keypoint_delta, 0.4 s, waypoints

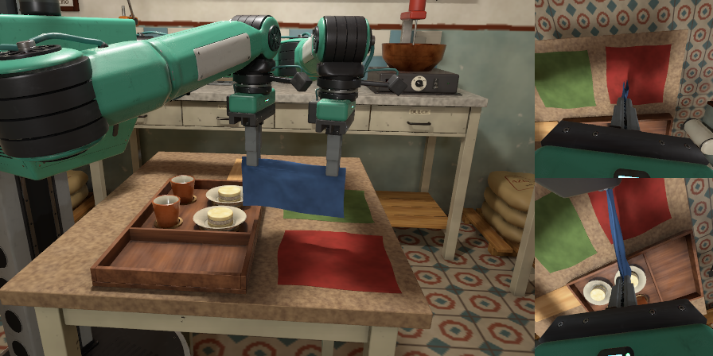R -23 221 725, 0 100 0, -31 1 -95, 2. L 115 222 677, 0 100 0, -31 0 -95, 2. Base. Camera 373, 0 34 94, 100 -1 0

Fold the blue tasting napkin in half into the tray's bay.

R437500450495500495501500503 L443501466500499503493500495 B500500500
